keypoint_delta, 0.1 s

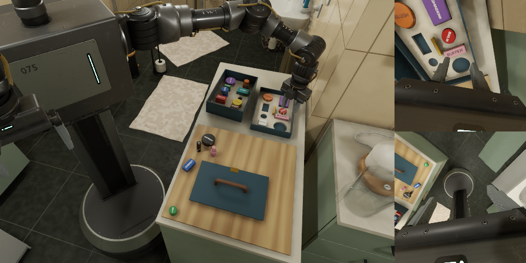R -311 408 279, 0 100 0, -84 0 -55, 110. L 402 767 781, 0 100 0, 63 0 -78, 45. Camera 868, 0 77 64, 100 0 0

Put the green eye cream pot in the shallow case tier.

R500500499 L491500450496501503505501498
